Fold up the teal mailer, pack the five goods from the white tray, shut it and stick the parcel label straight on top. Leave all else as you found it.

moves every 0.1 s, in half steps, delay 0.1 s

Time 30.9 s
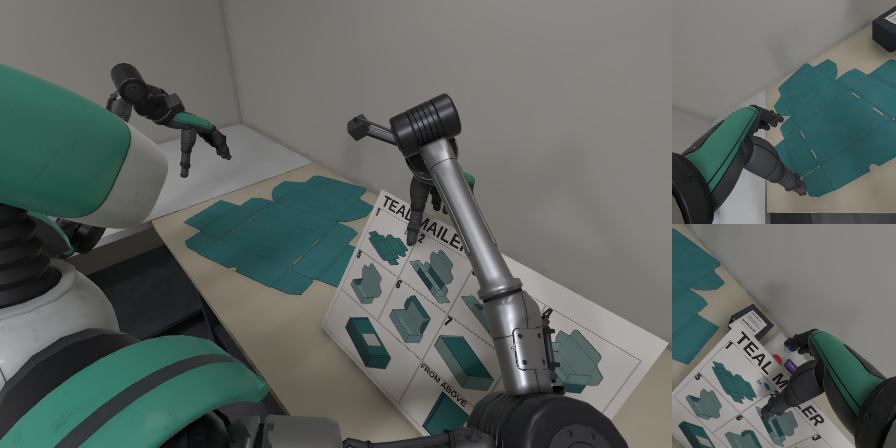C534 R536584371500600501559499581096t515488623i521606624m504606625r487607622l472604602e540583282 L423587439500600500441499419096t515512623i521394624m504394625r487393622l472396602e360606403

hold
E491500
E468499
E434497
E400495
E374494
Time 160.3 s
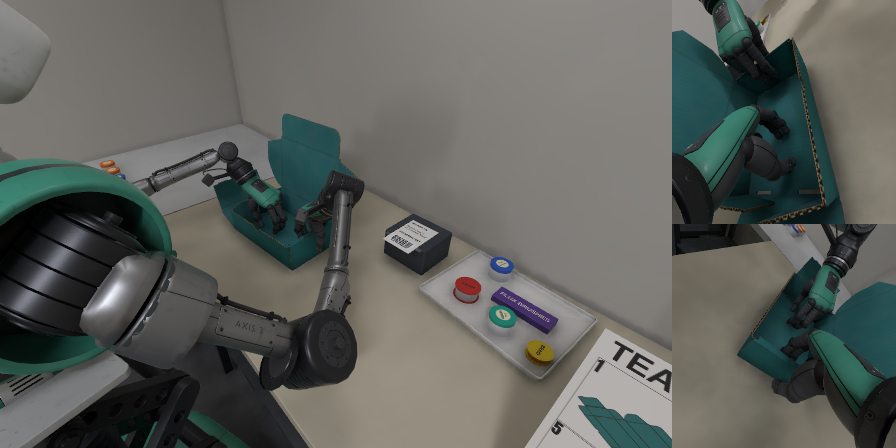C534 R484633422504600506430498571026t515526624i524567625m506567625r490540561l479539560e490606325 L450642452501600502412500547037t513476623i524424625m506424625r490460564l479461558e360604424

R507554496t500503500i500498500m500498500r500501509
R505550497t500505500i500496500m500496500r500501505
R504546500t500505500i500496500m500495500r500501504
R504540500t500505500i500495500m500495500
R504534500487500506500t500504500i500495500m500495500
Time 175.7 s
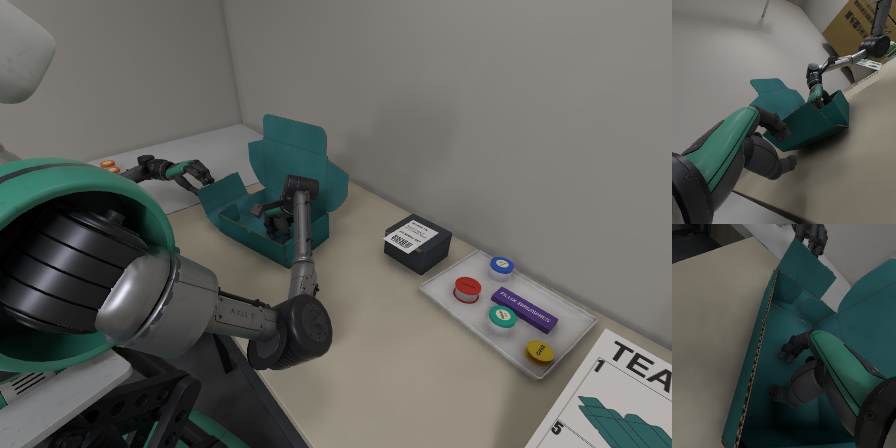C534 R461640437500600502440499580042t515517624i524574625m506573625r490540565l479539558e481611337 L400630483574562474442579520028t515475624i523432625m506431625r490460566l478461560e338605425

Rt500508500m500499500r500500497l501501497 L558510469500512500500
Rt500506500i500499500m500502501r500500497 L568484462499516503500
Rt500505500r500501498l500501498 L566456462499518503500
Rt500504500i499500500m500502500l500501499 L568450458504520507500
Rr500501500l500500501 L573460455507520515500
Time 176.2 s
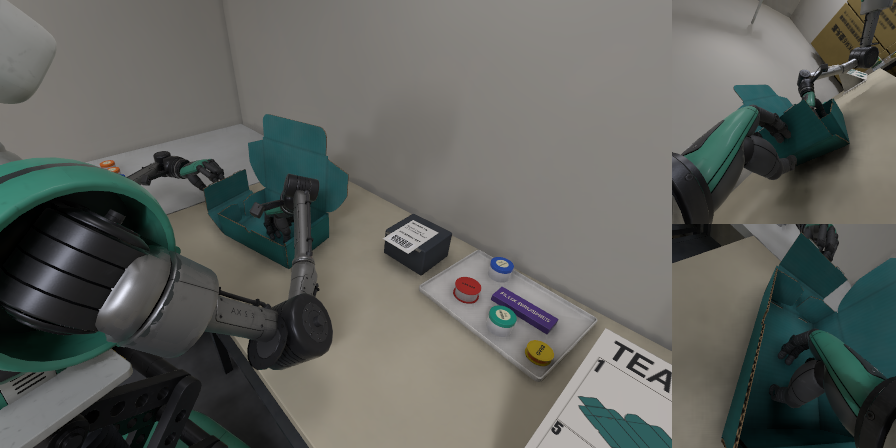C534 R461640437500600502440499580042t515517624i524574625m506572625r490541561l479540555e481611337 L416624473568564465443577529028t515475624i523432625m506431625r490460566l478461560e345607423

Rt500503500m500502500r500500501 L572472457510518520500
Rr500500502l500499502 L563484465514518522500
Rt500504500 L546494476518516524500
Rt501506500i500499500m501500500 L531502485517514524500
Rt501508500i500498500m500499500r500501498l500501499 L514522492512508519500i501498501
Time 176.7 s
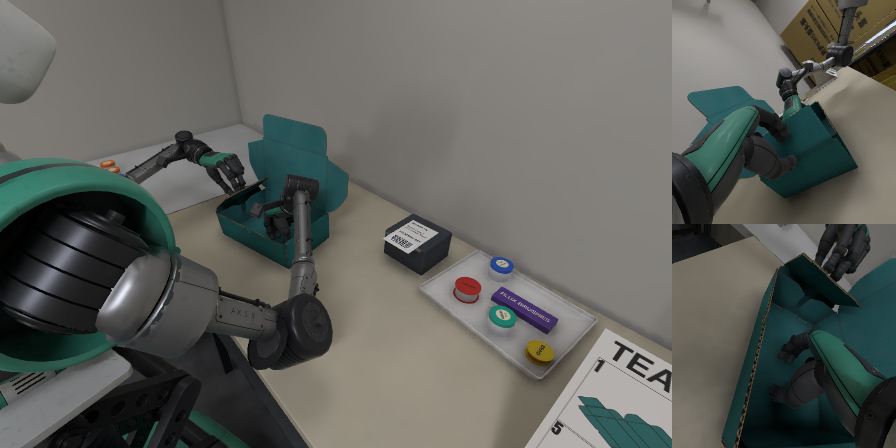C534 R461640437500600502440499580042t515517624i524574625m506574625r490541563l478539557e481611337 L429621464548581465435559548028t515475624i523432625m506431625r490460566l478461560e351604426

Rt501509500r500500497l501501498 L506538494507502512500
Rm500498500r500500497l501501498 L506538494506500510500
Rm500499500r500500497l500501498 L511530495509500511500i500501500
Rt500506499i500499500m500501500r500501498 L512526497509500511500
Rt500505500r500501500 L509524499507500512500m500502500
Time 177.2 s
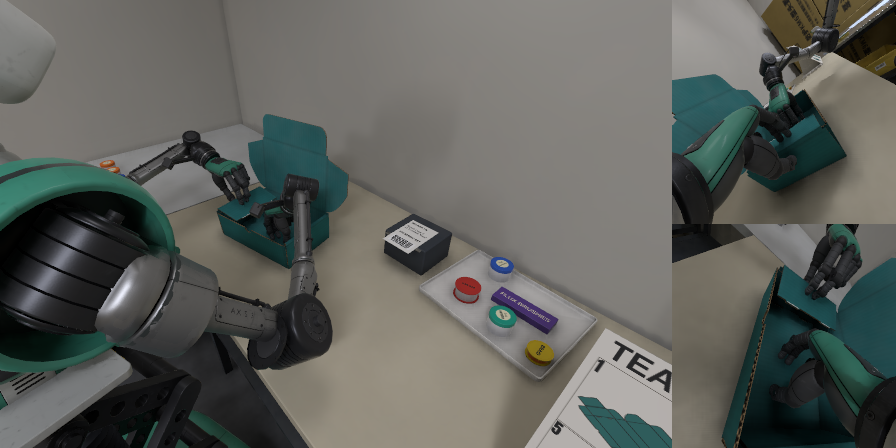C534 R461640436501600502440499580041t515517624i524575625m506572625r490541559l478541554e481611337 L430628462539587471430549553030t515475624i524430626m506430625r490460566l478461560e351605425

Rt500504500r500500501l501499501 L506522501507500512500i499501499
R502536496i500500501m500502501r500499502l501499502 L504520502507500512500t500497500i499503499m501500500
Rr500499502 L502520503505500508500t500496500i500502500m500499500
Ri500499500m500501500 L501516506t500496500i501500500
Ri500499500 L500516507t500499500i500501500
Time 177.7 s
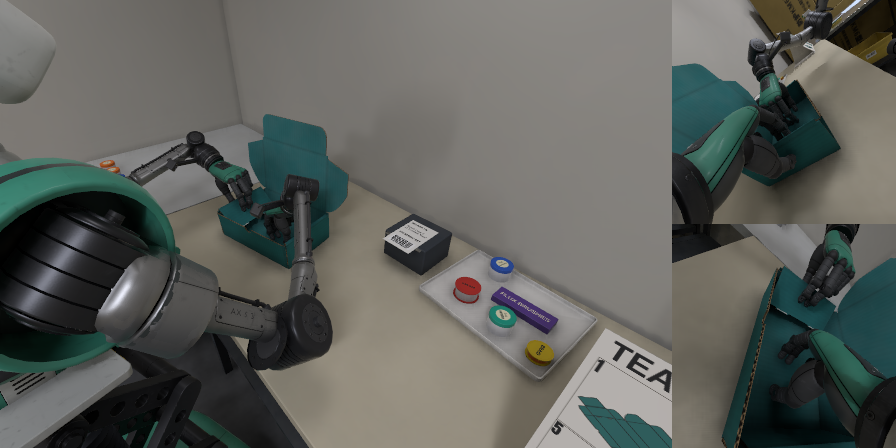C534 R461640436500600502440498580042t515517624i524575625m506574625r490541561l479540555e481611337 L431632462532591476427540555026t515472624i524431626m506430625r490460566l478461560e351605425

L501516506t501484495i499509497m500509497r500500498l501500498
Rt500505500 L500520504501500502500t503469487i497518495m499517494r500500497
Rt500507500i499498500m500499500 L500522504502500503500t505461480i497523492m499521491r500500497l501500497
Rt500508500m500498500r500501498l500500499 L502524503503500505500t505466482r500500497
Rl500501498 L503528505503498508500t505466482i497521493m499519492r500500497l501500497
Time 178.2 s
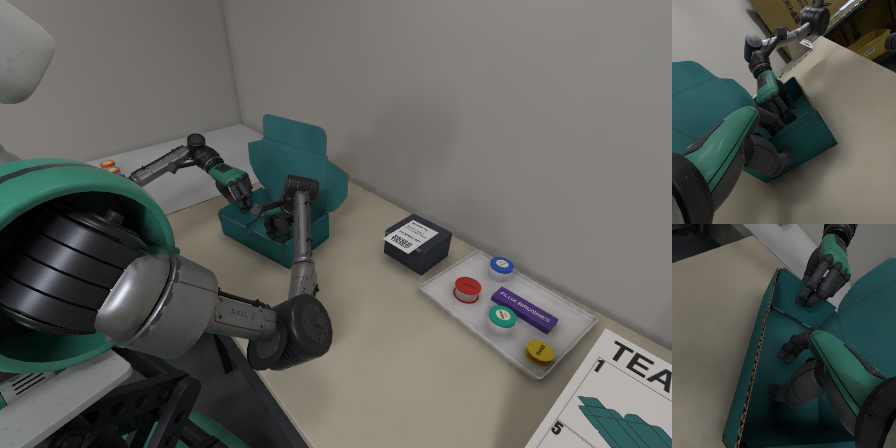C534 R461640436501600502440499580041t514518624i523575625m506573625r490541561l479540555e481611337 L430634462531592478427538556012t515463622i524436624m506436624r490458563l479461557e351605425

Rt501507500 L504530502507498515500m499518492r500500497
Rt501505500m500501500l500500499 L504530502511498521500t505468483i498518493m499516492r500500497l500500498
Rt501504500i500498500l500499500 L506532501514498527500t504473487i499515495m500513494r500499498l500500498
Rt501503500i501499500m500502500r500500501l500499501 L507532500515498528500t503479490i499511496m500509496r500499498l500500498
Rt501502500r500499502l500499502 L507534500515498528500t502484494i498507498m500506498r500500498l500499498
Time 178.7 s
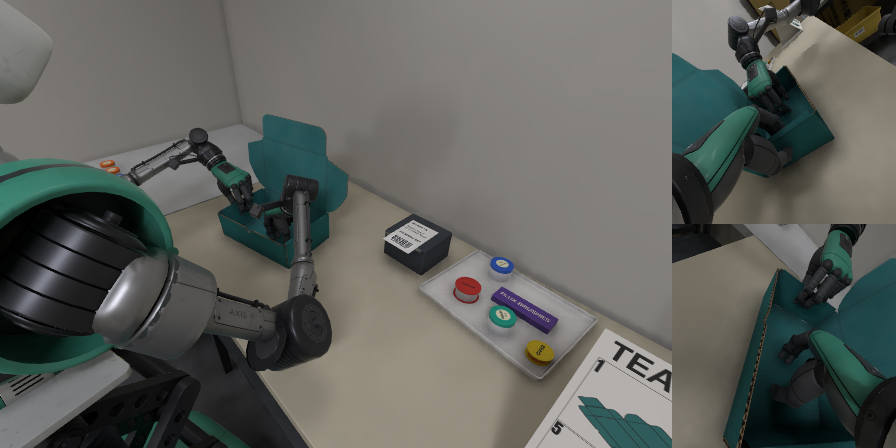C534 R461640436501600502440499580042t514518624i523575625m506574625r490542559l478540554e481611337 L430635462516598491422518560004t516460621i524441623m506441622r490455559l479461553e350604426

Rr500499503 L507534500512498528500t502489496i499503499m500502499
Rt501504500 L507534500511500526500t501493498i499501500m499500500r500501499l500499499
Rt501507500i500498501m500499500r499500500 L507530500508500521500t500496499i500501500m500499500
Rt501509500i500497501m500498500r499501498l501501498 L504516500496500505500t500499500i500501500m500501500r500500501
Ri500496500r500500497 L501500502485500491500t500499500i500500499m501500500l500501501
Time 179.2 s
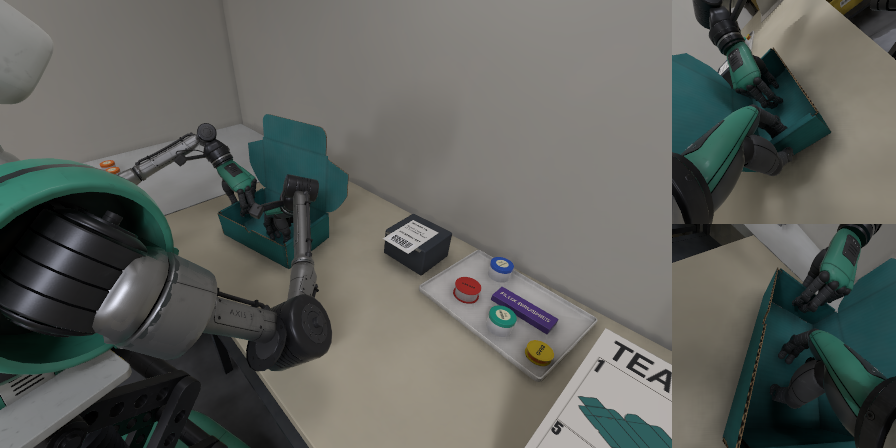C534 R461640436500600502440498580042t515517624i524575625m506573625r490541561l478540555e481611337 L430635462501600502420500560007t516463622i523441624m506440622r490456556l478460551e352603427

Rt501508500i500497500r500501497l501501498 L500496504484500489500t500499499i500499500m500499500
Rt500506500i500498500l500501499 L502494503489500490500t500506502i501495502m500498503r500504510l500501508
Rt500505500i500499500m500501500 L500496504490500487500t500504502i501495502m500496502r500504509
Rt500504500m500502500r500500501l500500501 L500500507489500486500t502485496i499505498m500506498r500502505l501500504
Rt500503500i499500500r500499502l500499502 L498504508488498489500t504467486i498515495m499515493r500500498l501499498
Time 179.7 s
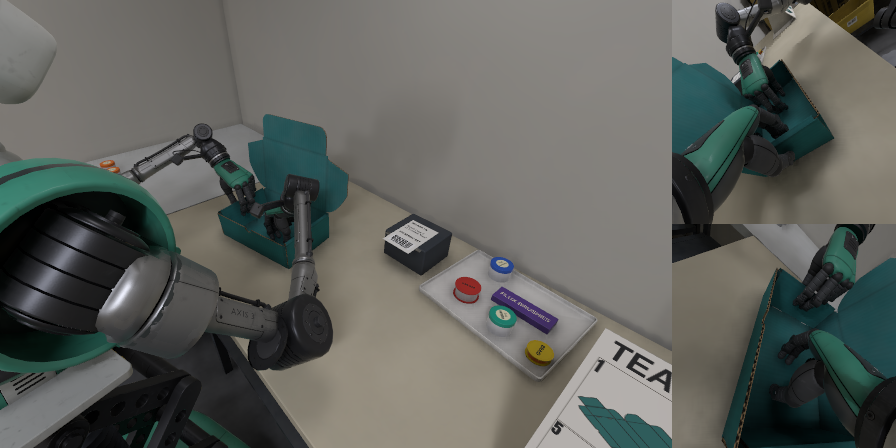C534 R461640436500600502440499580041t515518624i524575625m506573625r490542559l478541553e481611337 L430634462513599491421516560014t515465624i524436625m507437625r490460565l478461559e351604426

Rr500499503l501499503 L499502506489500490500t505461478i497520492m499520490
Rt500503500 L502502503492500491500i498514494m499515492r500500497l501500497
Rt500505500 L504500502494500494500t505465479i498516493m498517492r500500497l500500498
Rt501508499i500498500m500499500r500500499 L504502502l500500498
Rt501510499m500498500r500501498l500500498 L506502501499500503500r500500497l500499498
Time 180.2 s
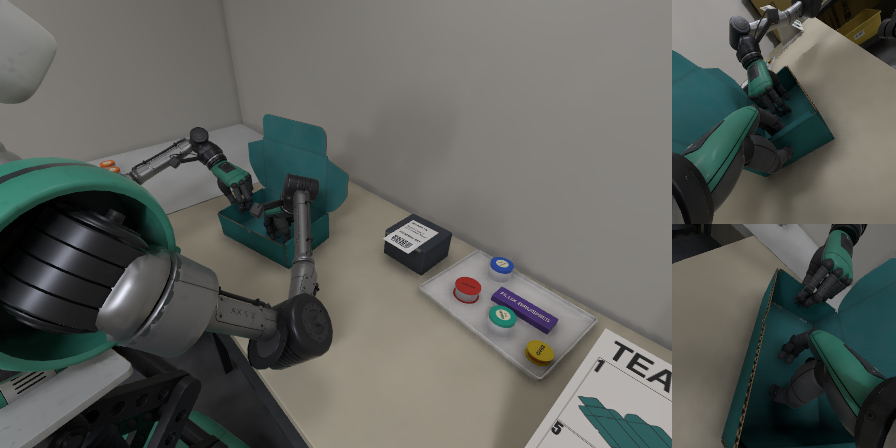C534 R461640437500600502440499580042t515517624i524574625m506574625r490541562l479540556e481611337 L430634462519597486422524558003t515459622i524442624m504442624r490459561l479460555e350604426

Ri500497500r500500497 L506502501505500509500l500499498
Rr500500497l500500498 L506504501512500516500
Rt500508500i499498500r500501498l500501498 L506504501515500521500i496516493r500499498l500499498e497488511
Rt500507500m500501500 L506506501515500521500
Rt500505500i500499500r500501500l501500500
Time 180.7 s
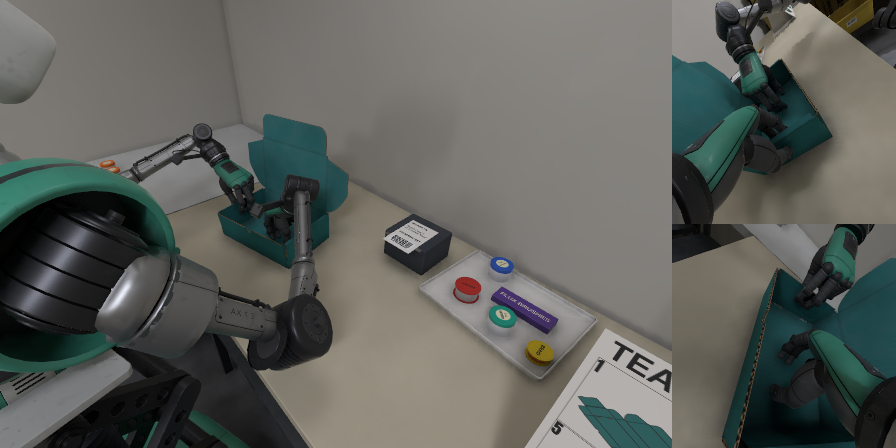C534 R461640436500600502440499580041t515518624i524575625m506572624r490542558l478541553e481611337 L430634462506600495421507560003t515460622i522442623m503442623r490458557l478459552e350602428

Rt501504500m500502500r500500502l501499502 L503506505503500505500m502517491r499499499
Rt501503500r500499503 L503506505
Ri500499501l500500502
Rt500506500i500498500m500499500l500500501 L503508505501498502500t504468482i499514494m503515492r500499499
Rt500508500i499497500m500498500r500500499l500500499 L503514505503498505500t503474486i499511496m503512494
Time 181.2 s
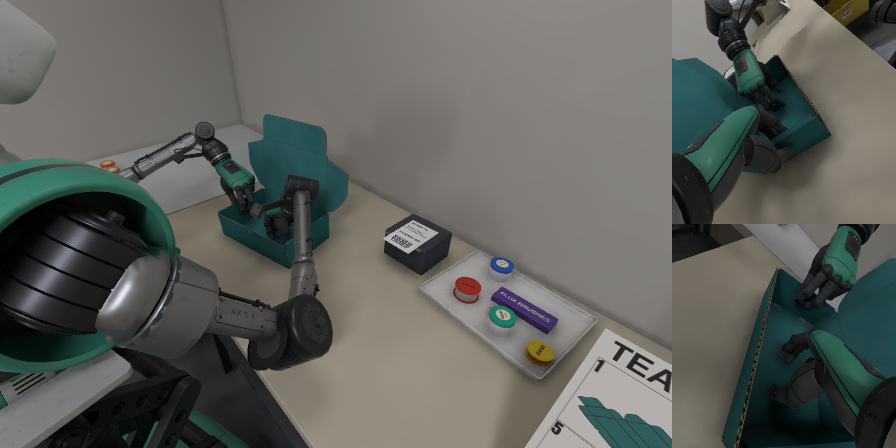C534 R461640436500600502440498580042t515517624i524575625m506574624r490541561l479540555e481611337 L430634462504600497421505560003t515460622i522442623m504442623r490457556l478459551e351602428

Rt501510500r500501498l500501498 L501522506506500510500t502478490i499508497m502509496
Rt501509500r500500497 L499530506506500510500t501481492i499507498m499507498
Rt501507500i500497500r500501498l500501498 L497538507506500510500t500483493i499506498m499506498
Rt501505500i500498500m500501500l500500499 L497544507505500511500t502485494i500506499
Rt501503500r500500501l500499501 L497548507503500512500t502487495i499506499m500506498
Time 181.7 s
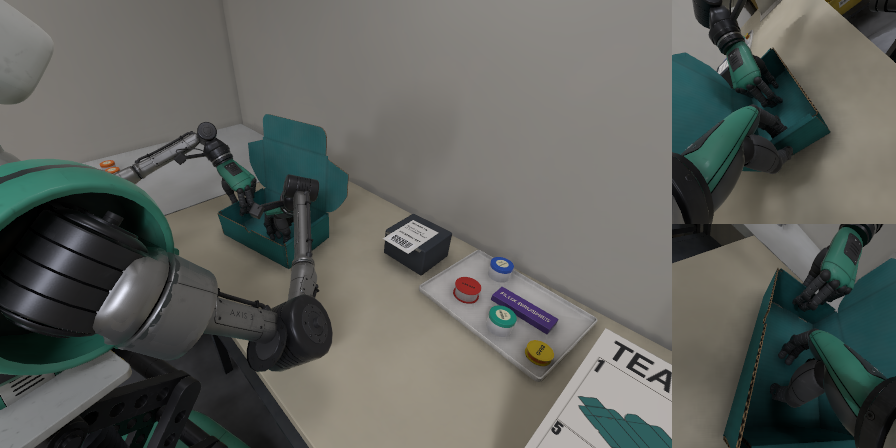C534 R461640436501600502440499580040t514519624i523576625m506572624r490542558l478541553e481611337 L430635463498600504421496561004t516460622i523441624m506441623r490457555l478459551e351601428

Rt501502500m500502500r500499502l501499502 L495548508502498511500i499505498m500506498
Ri500499500r500499503l501499503 L494546509501498509500t501488495i499505498
Rt501501501m500501501r500500503 Lt501488496m499505499
Rt501504500i500497500 L494544509
Rt501507500i500496500m500498500r499500499l500500499
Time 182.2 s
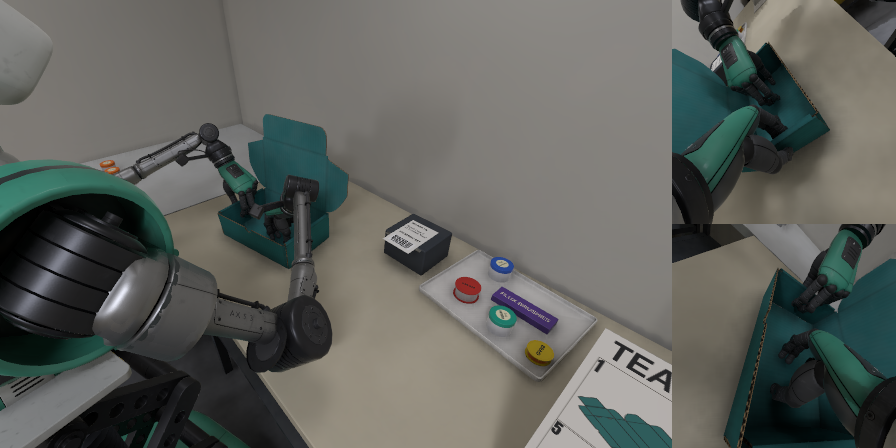C534 R461640436501600503440498580041t514519624i523576625m506574625r491541562l479540556e481611337 L430636463496600507421492560005t516461622i523441624m506441624r490457554l478459551e352601428

Rr499500497 Lt501488496i500504499
Rt501506500l500501498
Rt501504500i500497500m500501500 Lt501489496
Rt501503500i500498500 L492544510t500492497i499502499m500503499
Rt501502500r500500501l500500501 Lt500498500i500501500m500501500r500500501
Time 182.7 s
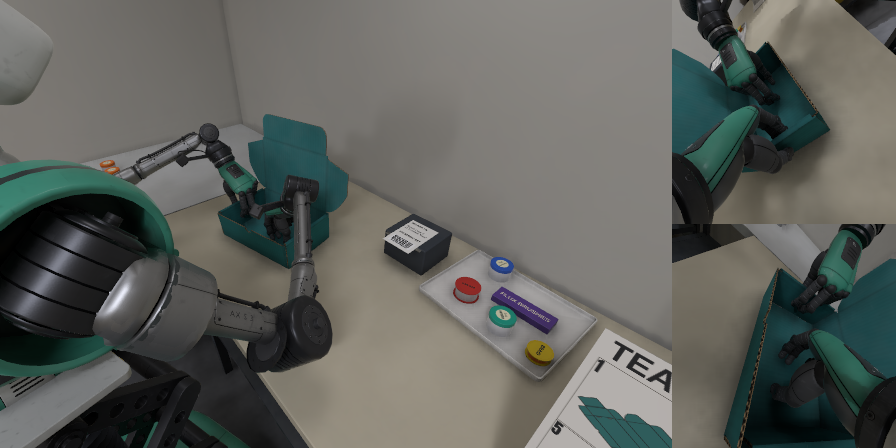C534 R461640436501600503440498580041t514519624i523576625m506574625r490541559l478541554e481611337 L430636463496600508421492561005t516461623i523441624m506441624r490457553l478459551e351601428

Rm500501500r500500502l501499502 L492546510492498505500t500501500i500499500m500499500r500500501
Rt501501500r500500503 L490546511490498504500t500501500i500498500m500498500r500500501
Rt501503500 L489544512489498502500t500498499i500499500m500499500r500500501
Rt501505500i500497500m500499500r500500499 Lt500498499i500499500m500499500
Rt501506500i500496500m500498500l500501499 Lt500501499i500497500m500497500
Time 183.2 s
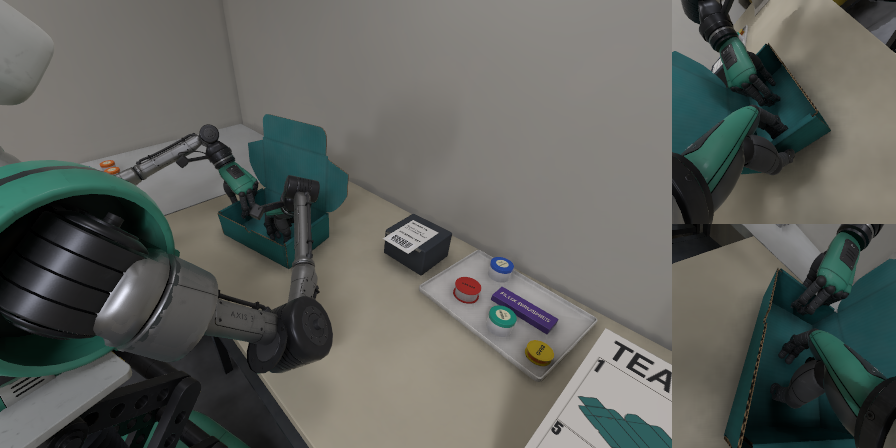C534 R461640436500600503440498580041t514519623i523576625m506574625r490541562l479540556e481611336 L431636462498600507421494561010t516465623i523439624m506440624r490457552l478459551e351602428

Rr500501497l500501498 Lt500502499i500498500
Li500499500
Rt501505500r500501498l500500498
Rt501504500i500497500m500501500l500500499
Rt501503500r500500501l500500501 Lt500499500r499500503
Rt501502501m500502500r500499502 L485540514
Ri500498500r500499502l501499502 L487530513490496504500r499499504
Ri500497500r500499502 L489520512489496502500
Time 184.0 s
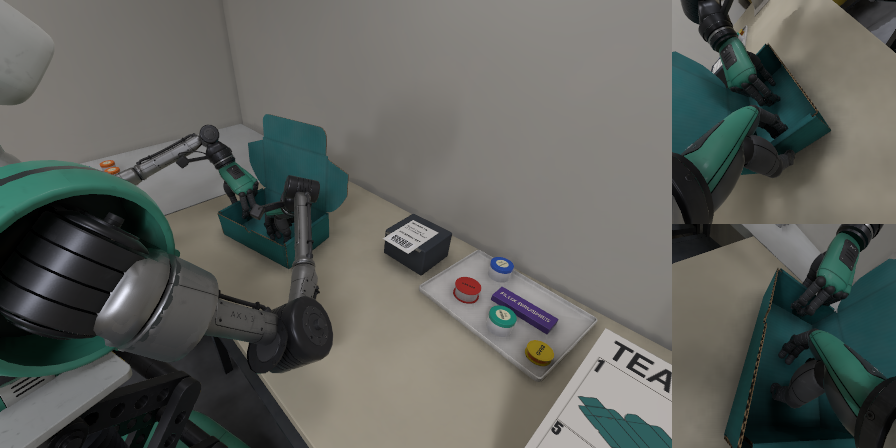C534 R462640436500600503440498580041t514519623i523576625m506574625r490541560l478541554e481611336 L431636462498600507421494561014t516466622i523438624m506437624r490457552l478459551e351602428

Rt501504500m500499500r500500501 L491508508488496500500r500499504
Ri500497500r500500499 L494500506488498500500
Rl500501499 L499494506490498499500
Rt500505500 L502488503
Rm500501500 Li500501500r500501498
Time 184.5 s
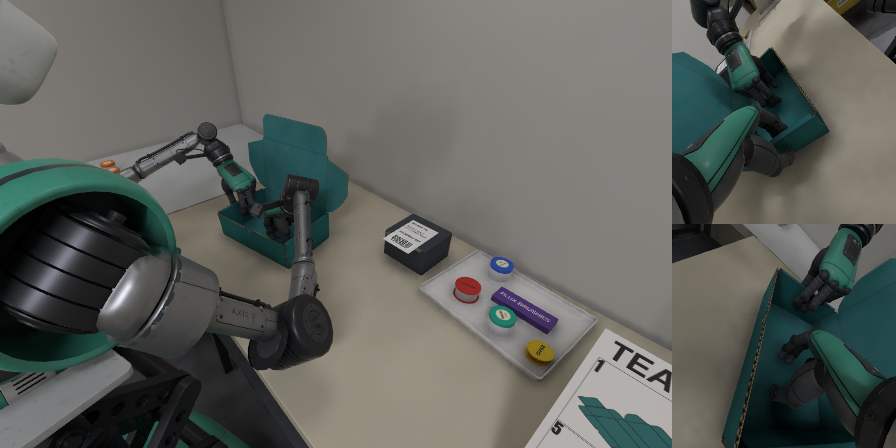C534 R461640437500600502440499580042t515517624i524574625m506573625r490541560l479540555e481611337 L429634463499600501420498560014t516466622i523437624m506436624r490456556l478459551e351601428

Rt500505500i500500501r500500501l500500501 L504498502497500499500
Rt500504500
Lr500500499
Rr500500501 Lt499504502i500498501m500499501r500500503l500501502
Rt500503500i500501500m500501500r500500501l501499501 Lt499505502i500497501m500498501r500501504l501502505
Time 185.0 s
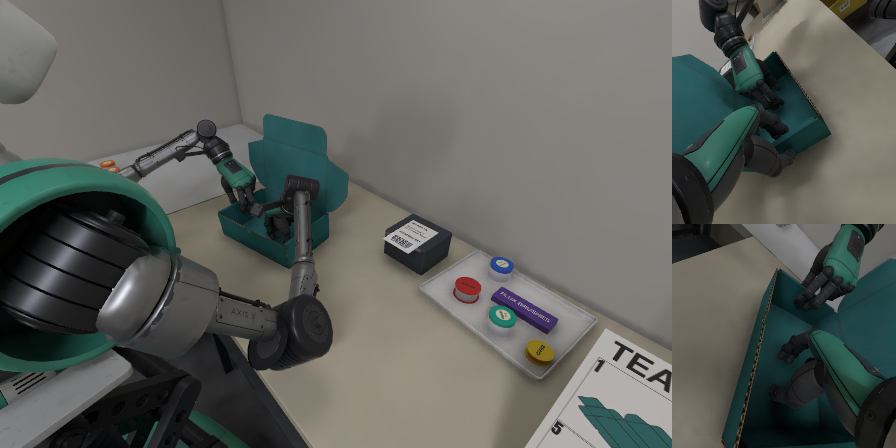C534 R461640437500600502440498580042t515517624i524574625m506574625r490541561l478540555e481611337 L430633462500600500420500560015t516467623i523437624m506436624r490457556l478459552e351601429

Rr500500502 L505506504t499505501i500497501r500502507l500501504
Rl501499502 L506508506r500501503
Rt500505500i500499500m500499500l500500501 Lt500502500m500499500r500502504l500500502
Rt501509500i499497500m500497500r500500498l500501499 Li500499500r500502504
Rt501511499r500500497l500500498
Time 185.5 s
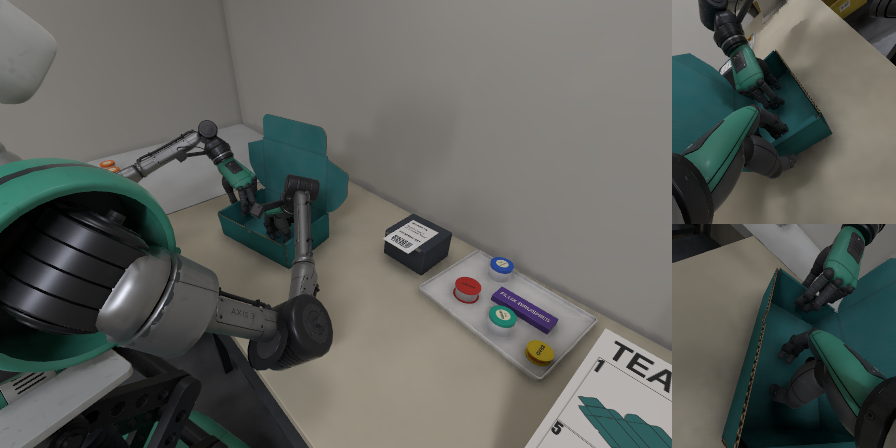C534 R461640436500600502440498580042t515517624i524574625m506574625r490541563l479540557e481611337 L430634463500600500420500560023t515472624i523434625m506434625r490460563l478460557e352601429

Rl501501498 Lr500500502l501500502
Rt501508500i500498500r500500497l501501498 Lt500497500i500503500m500502500r500499502l501501503
Rt500506500m500501500r500501498l500501498 Lt500495500i500505500m500504500r500499501
Rt500504500i500499500m500502500 L502506503
R502528496r500500501l500500501 Lt500496500i500505500m501504500
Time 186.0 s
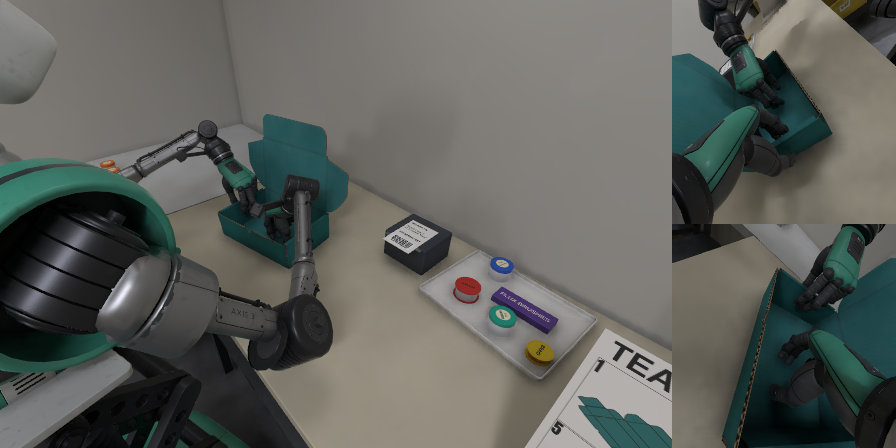C534 R461640436500600502440499580041t515518624i524575625m506573625r490542559l479541553e481611337 L430634463500600500420500560015t515468624i524438625m506437625r490460566l479461560e352601428

R502522496t500503500m500502500r500499502l500499502 Lt500496500i500505500m501504500
R502514496i500500501r500499503 Li500505500m500504500
R501508497l500499502 Lt500496500i500500499m500504500
R500508496500498500500t500503500i500499500 L496502498500498500500t500496500i500499499m500499500
R497508492499496498500 L493502493500496500500t499500500i500502500m499500500
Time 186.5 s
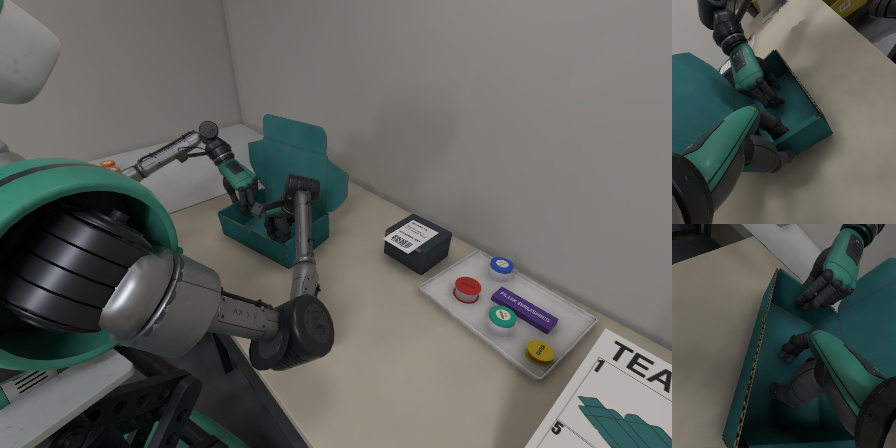C534 R461640436500600502439498580040t515520624i524575625m506574625r490541562l478539556e482611336 L431634463500600500420500560008t515464625i524440625m507441625r490460566l479461560e351601428

R492508486497494499500t500501500r500500501 L487502482500494500500t501488495i498510498m499507497r500500499l500499498
R489506483498492501500t500499500 L484502477500492500500t503476489i497516495m499514494r500500497l501500497
R488506481500490500500l501500501 L480502475500490500500t505468483i497518492m499516492l501500497
R490506480499490498500r500500501 L483502476498492501500m499514493r500500497l501500497
R492506484497492499500 L486502481498494501500t504468484r500500497
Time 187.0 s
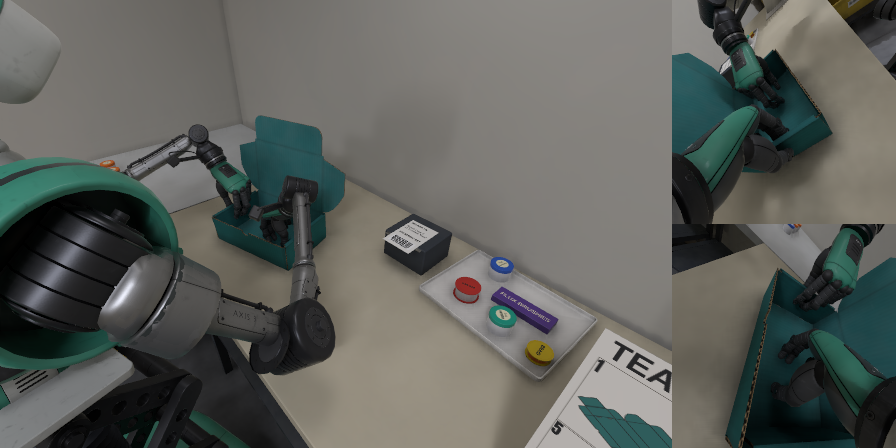C534 R459640433500600502434499575039t514520624i524575625m506574625r490541563l479539557e482611334 L426634457499600500416499554004t515462623i526444625m505443624r490460563l479461556e344606425

R494508490i500500501 L492500486500496500500t503477490i496512495m501510495r500500498
R497514495r500500501l500500501 L496500493t500493498i498503499m501503499r500500501l500500501
R500520496500498500500 L499498498t500500499i499499500m500499500
R502528496 Lt500501500i500498500m499498500
R502534496i500502500 L502496499t500501500i500498500m499498500r500500501
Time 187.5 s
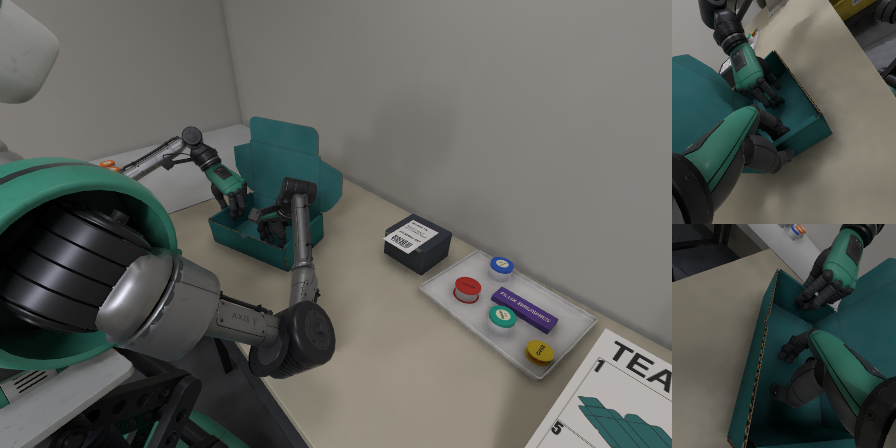C534 R458640432500600503433498574040t515519623i524573625m506574625r490541564l479539558e482611333 L425634455500600501415499553008t515465624i525442626m505442625r490460563l479461556e342606424

Rt500500501m500501501 Lt500501500i500498500m499498500
Lt500505500i500493500m500494500r500500501l500500501
Lt500513500i500488500m501488500r500500502l500500502
Lt500513500i499488500m501489500
Lr500500502l500500502
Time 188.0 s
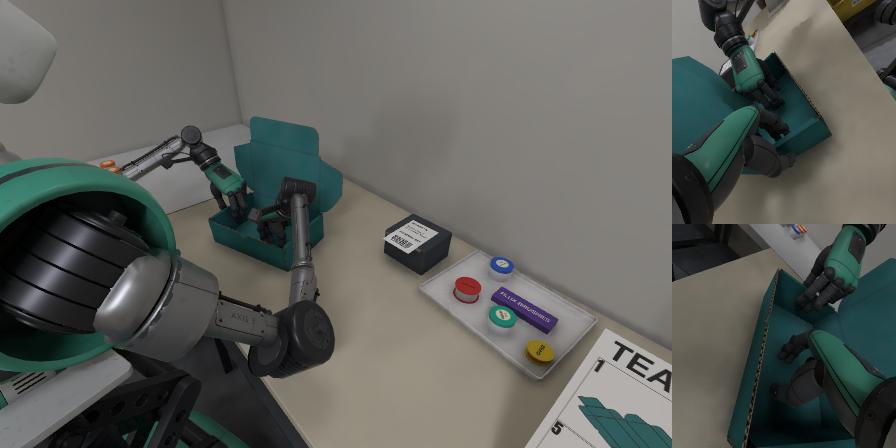C534 R458640432500600502433499574040t515519624i523573625m506575625r490541564l479539558e482611334 L425633455500600501415499553031t515476624i525430625m505431625r490460565l479461558e342606424

Lt500503500i499497500m501497500
hold
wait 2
L500500504
hold
hold
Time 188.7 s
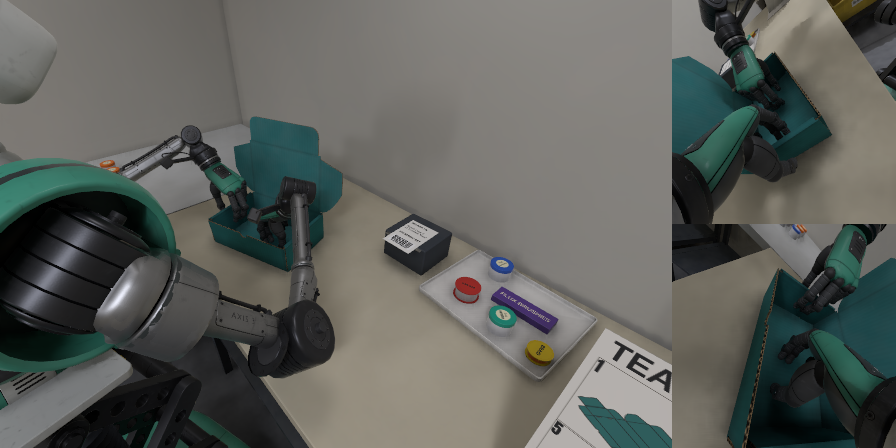C534 R458640432501600502433499574040t515519624i523573625m506574625r490541564l479539558e482611334 L425633455500600501415499553037t515479624i524427625m506428625r490460566l478461559e342606425

hold
L503462505496498498500
L498426513495494492500t500498500i500502500m500502500
L482428535493488485500t501494500i500503500
L463458558491482482500t500498500i500502500
L455476575490478480500t500494499i500504499m500502500r500500499
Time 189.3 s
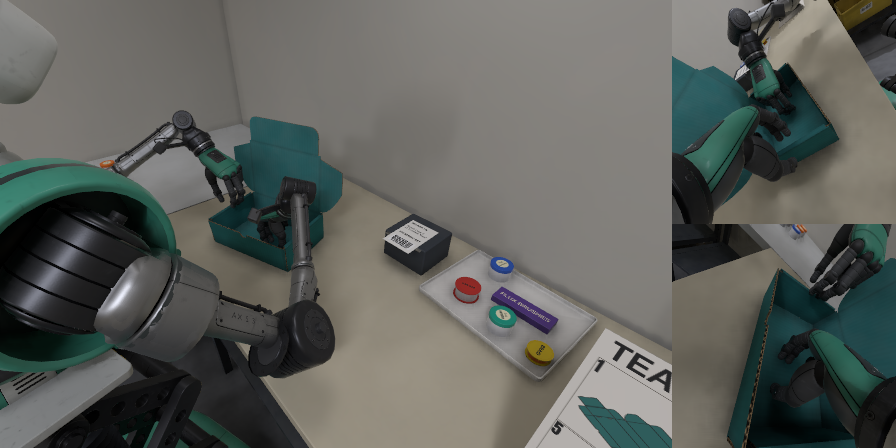C534 R458640432501600502433499574040t515519624i523573625m506575625r490541564l479539558e482611334 L423621459507600497412508547031t515476624i524429625m506429625r490460566l478461559e339604427

L453482581489476479500t500502500i500499500m500500501r500499500
L460486584492476479500i500499500
L470488584492476479500m500499500r500500501
L489488585493476481500
L511490583493476481500
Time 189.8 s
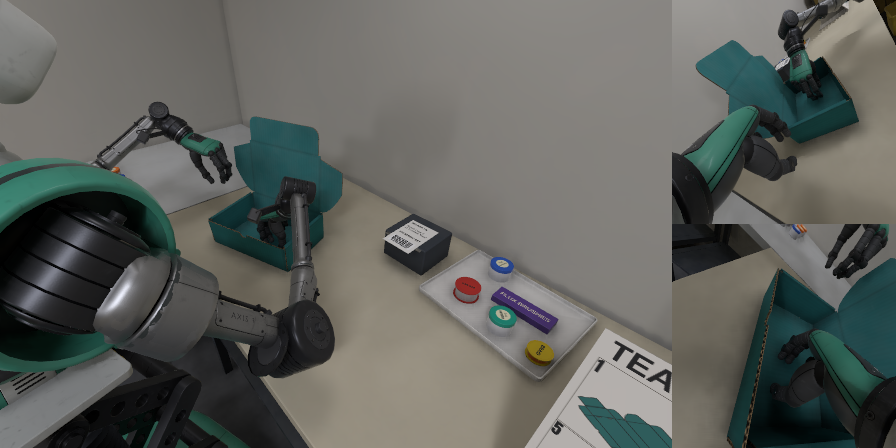C534 R458640432501600502433499574040t515519624i523573625m506574625r490541564l479539558e482611334 L413615480528596493408529526032t515477624i524429625m506429625r490460566l479461560e336602428

L539490575495476480500
L554492561496476482500
L542496537
L519500516501494497500
hold
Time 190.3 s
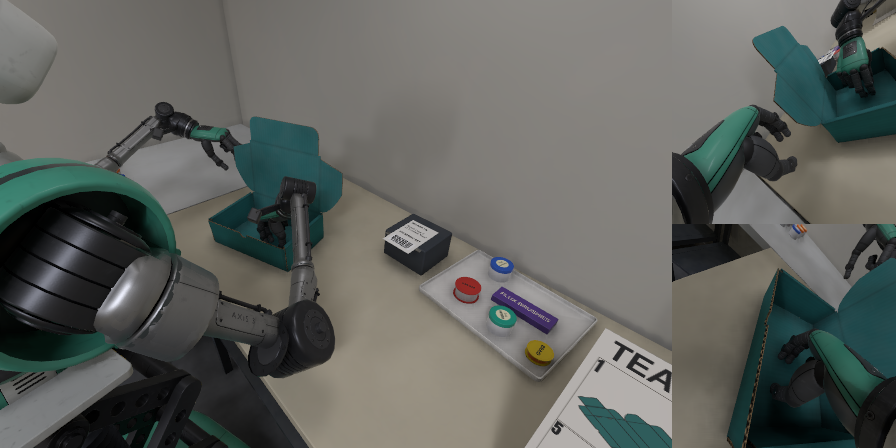C534 R458640432501600502432499574040t515519624i523573625m506574625r490541564l479539558e482611334 L421613494542591495410542509033t515477624i524429625m506429625r490460566l479461560e344599431

hold
L528504488
L546504472
L521502454
L480498449500496500500
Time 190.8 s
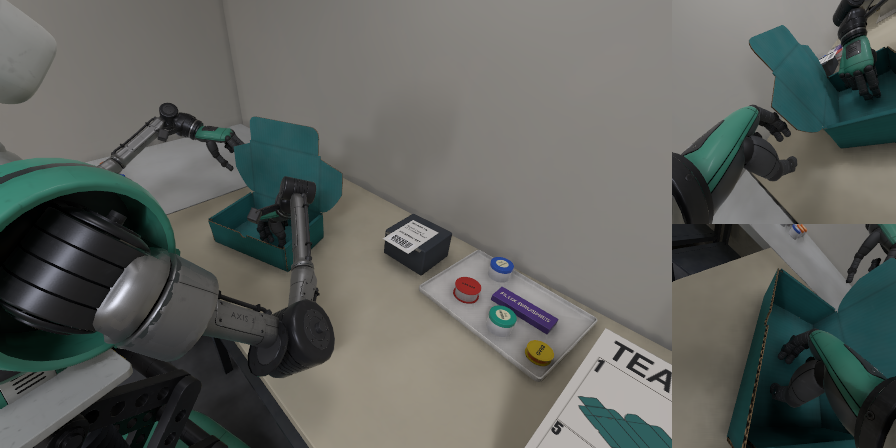C534 R458640432501600502433499574040t515519624i523573625m506574625r490541564l479539558e482611334 L426613490542591496410542509033t515477624i524429625m506429625r490460566l479461560e344602428

L463500448500486500500
L473504449497478499500
L491504447497476499500
L504502446500476500500
L516500446500474500500
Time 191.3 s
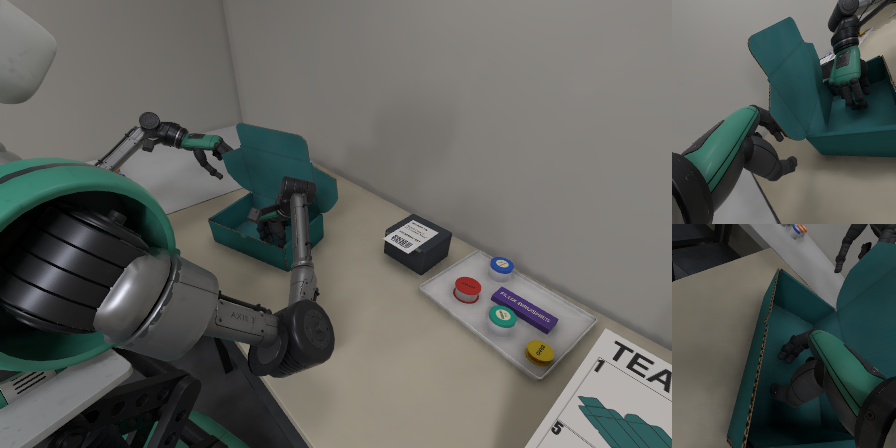C534 R458640432501600502432499574040t515519624i524573625m506574625r490541564l479539558e482611334 L420613476542591503409542494032t515477624i523431625m506429625r490460566l479461560e330613416

L528498450499472498500
L542494458501470497500
L553492467501466494500
L561494476501464494500i502497501
L564498486501466494500
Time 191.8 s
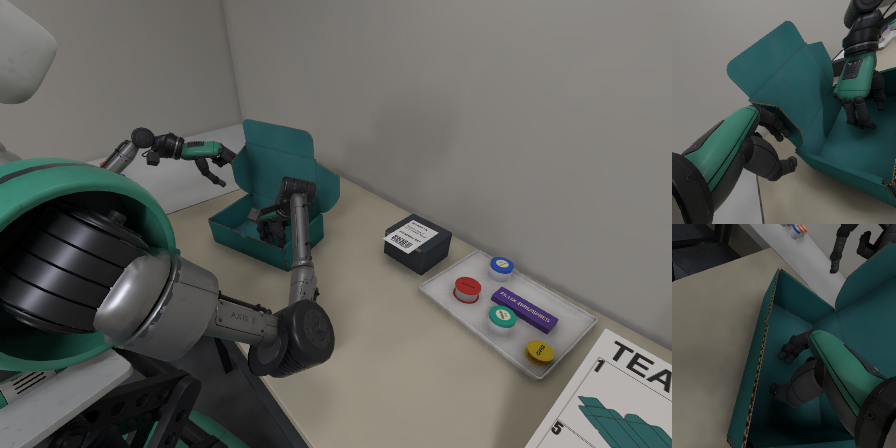C534 R458640432501600502432499574040t515519624i523573625m506574625r490541564l479539558e482611334 L428611465542590515416544469032t515477624i523431625m506429625r490460566l479461560e331619406

L563502496502468496500
L560506505503470498500
L553510514502472499500i500499500
L549512519502474499500i499501499m501497501e549504491
L540512520502480499500e532498502
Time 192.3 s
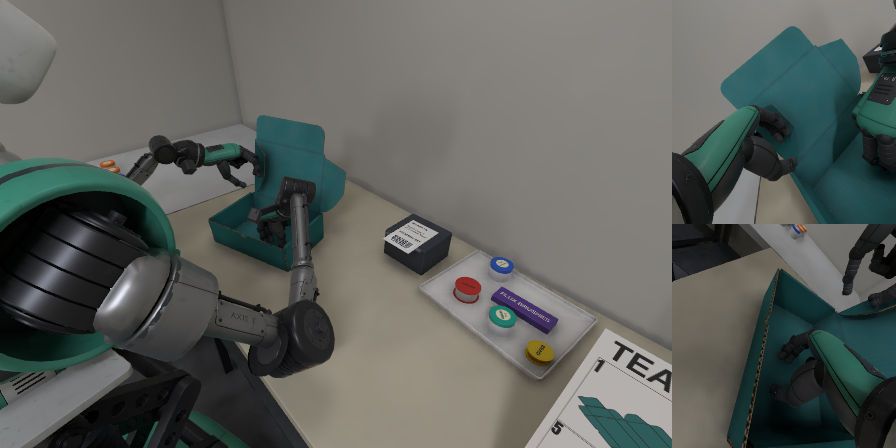C534 R458640432501600502433499574040t515519624i523573625m506574625r490541564l479539558e482611334 L442612465538588528429547448032t515477624i525428626m506432624r490460566l479461560e346623401

L530512519502486499500m501496501e519496507
L518510514
Lm500495501
Lm500495502
Lm500494502
